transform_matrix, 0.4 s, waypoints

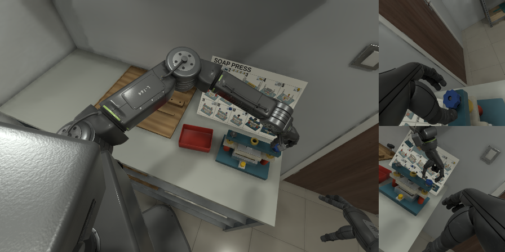R 542 -189 250, -10 26 -96, 72 68 12, 81, tips 13 -10 103, 18 89 104, 3 90 105, -11 90 102, -24 88 86. L 641 36 191, 0 1 -100, -94 35 0, 44, tips 13 -11 104, 20 -67 105, 5 -68 105, -8 -34 55, -19 -34 49. Base. Camera 187 -57 753, 29 47 -83, 88 -47 4
right matrix: -0.688 0.720 -0.096 0.542 0.679 0.684 0.265 -0.189 0.256 0.117 -0.959 0.250; gripper: 0.081; thumb: 0.013 -0.010 0.103; index: 0.018 0.089 0.104; middle: 0.003 0.090 0.105; ring: -0.011 0.090 0.102; little: -0.024 0.088 0.086
left matrix: -0.346 -0.938 0.001 0.641 -0.938 0.346 0.008 0.036 -0.008 0.001 -1.000 0.191; gripper: 0.044; thumb: 0.013 -0.011 0.104; index: 0.020 -0.067 0.105; middle: 0.005 -0.068 0.105; ring: -0.008 -0.034 0.055; little: -0.019 -0.034 0.049
base: 0.000 0.000 0.000

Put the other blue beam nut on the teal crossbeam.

right matrix: -0.688 0.720 -0.096 0.542 0.679 0.685 0.264 -0.188 0.256 0.116 -0.960 0.250
left matrix: -0.600 -0.800 -0.002 0.577 -0.800 0.600 0.005 0.173 -0.003 0.005 -1.000 0.183; thumb: 0.013 -0.010 0.104; little: -0.018 -0.033 0.050
